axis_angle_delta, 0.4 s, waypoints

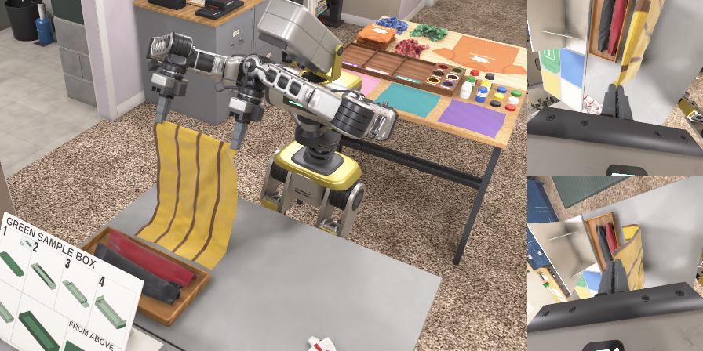R 407 -270 1170, 46 4 -89, -88 -10 -46, 2. L 382 -27 1171, 46 4 -89, -88 -10 -46, 2. Base. Camera 1328 688 1952, -67 -44 -59, -58 81 5

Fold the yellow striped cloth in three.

right position: -3.6 -0.5 -3.5; rotation: -0.08 1.00 -0.06 7.5; gripper: 0.3
left position: -3.7 -0.3 -3.6; rotation: -0.05 1.00 0.05 7.7; gripper: 0.3
base: 0.0 0.0 0.0
